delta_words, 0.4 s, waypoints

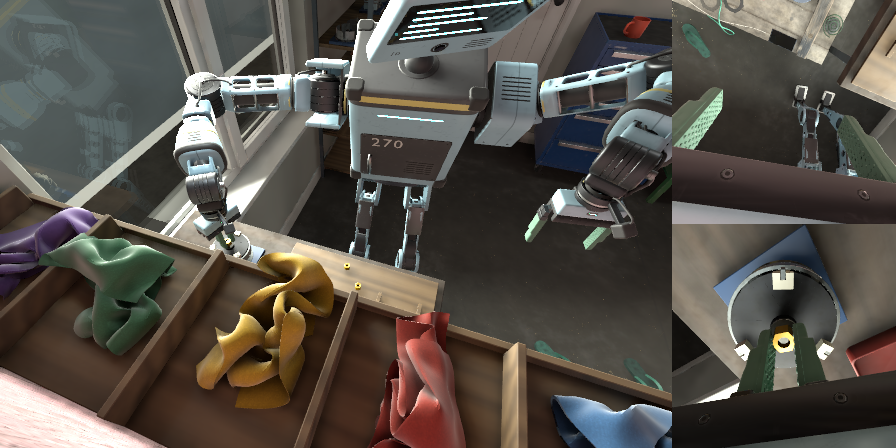R -320 753 574, 0 100 0, -60 0 -80, 18. L 477 563 430, 0 100 0, -98 0 18, 110. Base. Camera 1685, -1 76 65, 100 1 0

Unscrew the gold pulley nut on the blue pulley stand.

R right 0 ccw 53 close 6 L right 0 B500500500
